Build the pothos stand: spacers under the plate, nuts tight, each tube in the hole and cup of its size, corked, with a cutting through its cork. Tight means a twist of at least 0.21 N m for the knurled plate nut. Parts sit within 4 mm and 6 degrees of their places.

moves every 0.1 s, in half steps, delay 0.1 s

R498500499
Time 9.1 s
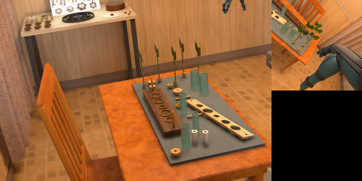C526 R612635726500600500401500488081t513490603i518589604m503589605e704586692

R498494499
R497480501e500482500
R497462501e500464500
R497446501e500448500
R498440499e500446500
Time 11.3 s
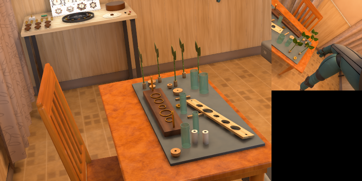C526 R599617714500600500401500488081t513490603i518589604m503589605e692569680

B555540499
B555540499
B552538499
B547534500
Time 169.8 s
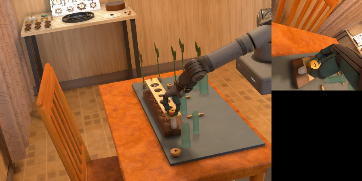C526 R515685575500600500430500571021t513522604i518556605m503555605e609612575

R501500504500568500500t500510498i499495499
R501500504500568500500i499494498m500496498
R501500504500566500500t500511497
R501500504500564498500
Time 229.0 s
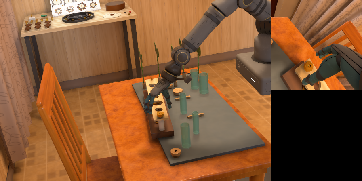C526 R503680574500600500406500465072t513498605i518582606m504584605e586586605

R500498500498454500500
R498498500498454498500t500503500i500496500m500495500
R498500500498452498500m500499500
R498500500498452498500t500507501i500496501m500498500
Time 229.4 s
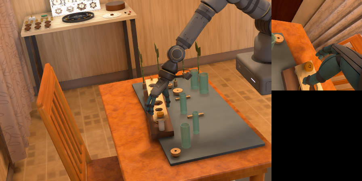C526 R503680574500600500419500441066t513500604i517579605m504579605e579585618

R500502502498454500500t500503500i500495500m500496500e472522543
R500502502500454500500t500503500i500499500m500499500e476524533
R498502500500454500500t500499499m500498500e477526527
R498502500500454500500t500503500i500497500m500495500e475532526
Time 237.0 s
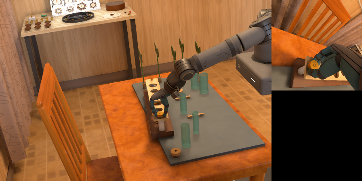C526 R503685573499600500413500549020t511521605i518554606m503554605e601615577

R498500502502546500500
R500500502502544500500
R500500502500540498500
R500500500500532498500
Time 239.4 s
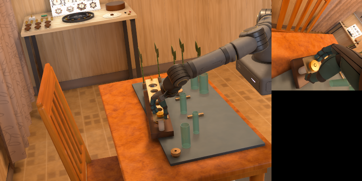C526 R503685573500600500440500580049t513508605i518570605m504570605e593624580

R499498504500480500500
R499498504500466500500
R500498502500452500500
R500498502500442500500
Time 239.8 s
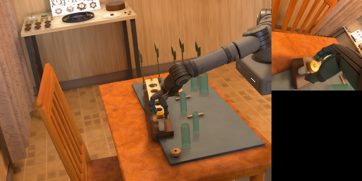C526 R503685573500600500430500571049t513508605i518570605m504570605e596623579

R500500502500434500500
R500500502500432502500
R500500502500430502500
R500500502500430500500
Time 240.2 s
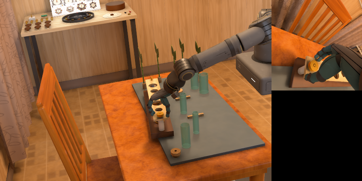C526 R503686573500600500408500539049t513508605i518570605m504570605e601615577

R498500502500430498500
R500500502500432498500
R500500502498432500500
R500498502498430500500
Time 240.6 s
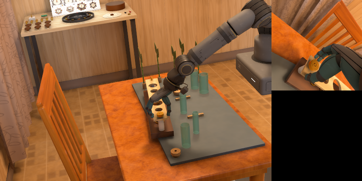C526 R503686573500600500400500499049t513508605i518570605m504570605e596600585

R498496502498430500500
R498496500500430500500t500501500
R498496500500430500500
R498494500498430498500e439502612
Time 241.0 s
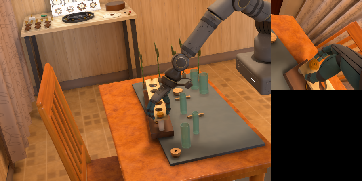C526 R503686573500600501409500459049t513509605i518570605m504570605e583589605

R498496502498430498500
R498498502498430498500
R501500504498430498500m500499500
R501500504498432498500
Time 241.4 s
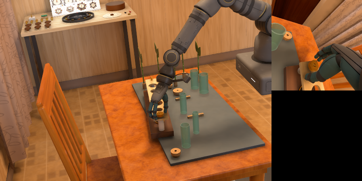C526 R503685573499600501433500425048t513509605i518570605m504570605e574590622

R501500504498434498500t500501500i500499500
R501502504500438498500t500506500i500496500m500498500
R501502504500440498500t500504500m500497500
R500500502500444498500t500504500m500498500
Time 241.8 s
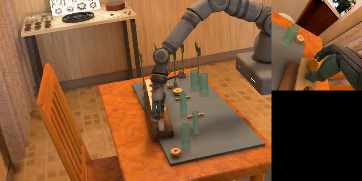C526 R503685573500600500467500406043t513512605i518567605m504568605e569596629

R500500502500448498500t500501500i500498500m500498500
R500500502500452500500t500502500
R500500502500460500500t500506499i500496500m500498500
R500500500500472500500t500501500i500499500m500499500
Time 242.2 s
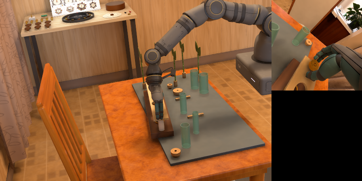C526 R503686573500600500498500400038t513514605i518565605m504566605e566604629

R500500500500484500500m500499500
hold
hold
hold
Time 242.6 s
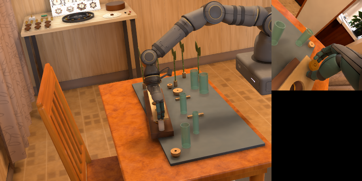C526 R503686573500600500508500400036t513515605i518564605m504565605e564609628

Rt500505500i500495500m500495500
hold
Rt500505500i500495500m500495500
Rt500505500i500495500m500495500
Rt500505500i500495500m500495500
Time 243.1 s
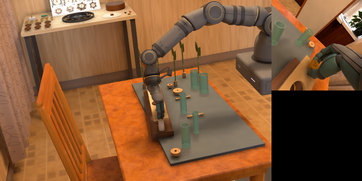C526 R503686573500600500508500400026t513520605i518559605m504559605e564609628

Rt500505500i500495500m500495500
Rt500500499i500501500m500495500
Rt500504499i500497499m500499499
Rt500508498i500494499m500499499
Rt500509498i500494499
Rm500498499
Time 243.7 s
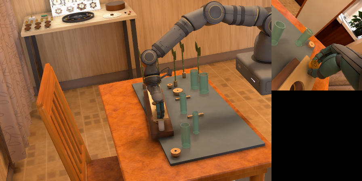C526 R503686573500600500508500400021t513522605i518557606m504556605e564609628

Ri500494498
Rt501509498m500497499
hold
Ri499493498
hold
R500498502500502500500
R500498502500506500500t501510497
R498498502500514500500
R498496502500522500500
R498496500500532500500
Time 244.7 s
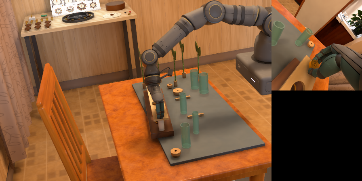C526 R503686573500600500505500400020t513523604i518556605m504555605e565608628

R500496500500540500500
R500496500500546500500t502511498i500492498m500497499
R500496502500548500500
R500498502500548500500
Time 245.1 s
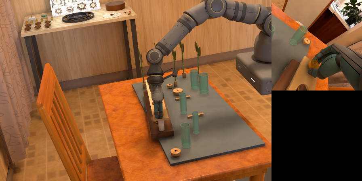C526 R503686573500600500483500401020t513523604i518556605m504555605e567602629

R500498502498548500500
R500498500500548500500
R500498500500548500500
R500498500500548500500
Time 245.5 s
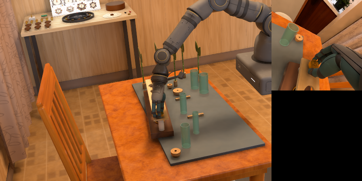C526 R503686573500600500455500411020t513523605i518556605m504555605e570595629

R500498500500548500500
R500500500500548500500
R500500500500548500500
R500500500500548502500
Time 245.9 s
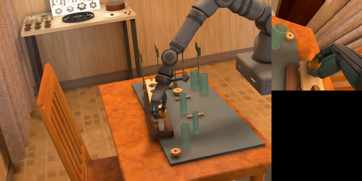C526 R503686573500600500432500427020t512523605i518556605m504555605e573591624

R500500500500548500500
R500500500502548500500
R500500500502550500500
R500500500502550500500
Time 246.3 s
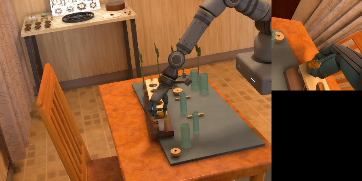C526 R503686573500600499414500450020t512523605i518556605m504555605e579588613

R500500502500548502500
R500500502500548500500t503512497i499492498
R500500502500548500500
R498500500502548500500
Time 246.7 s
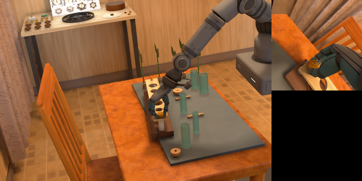C526 R503686573500600499403500477020t512523605i518556605m504555605e588591598

R498500500502548502500
R498500500502548502500e553574428
R498500500500548502500e545576442
R500500502500548502500e534574454
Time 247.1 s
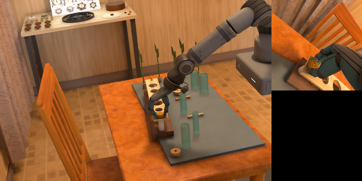C526 R503686573500600500400500506020t513523605i518556605m504554605e597600584

R498500502500548500500
R498500502502548500500
R498500502502550500500
R498500502502550500500
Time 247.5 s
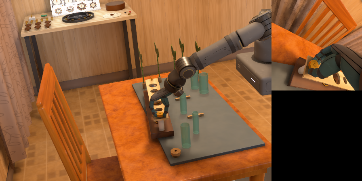C526 R503686573500600499406500534020t513523605i518556605m503554605e602612578

R498500502500550500500
R498500502500548500500
R498500502500548500500
R498500502500546500500
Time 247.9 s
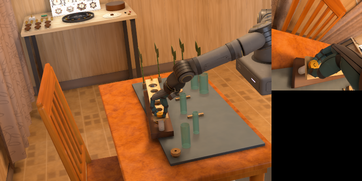C526 R503686573499600500420500560020t512523605i518556605m503555605e600620577

R499500504500542498500
R499500504500534498500t505512497i499492498
R498500502500524498500
R498500502500516500500
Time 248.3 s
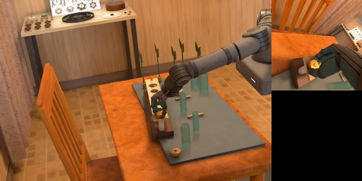C526 R503686573499600500438500578020t512523605i518556605m503555605e595624579

hold
hold
R498500502500500498500
hold
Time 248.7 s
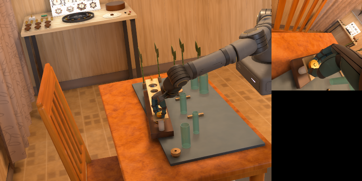C526 R503686573499600500443499582020t513523605i517556605m503555605e593625580

hold
Rt502506499i500496499m500499500
Rt499500500i500499500m500499500
Rt500499500i500501500m500501500
Rt500498500i500502500m500502500
Rt501498500i500502500m500503500
Rt501497500i500503500m500503500
Rt501492500i500507500m500508500
Rt500489500i500511500m500511500
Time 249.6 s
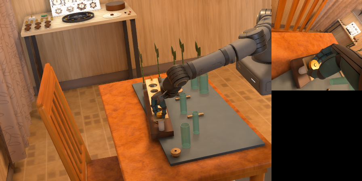C526 R503686573499600500443500582028t513519605i518560606m503559605e593625581

Ri500508500
hold
hold
hold
R500498502500496500500
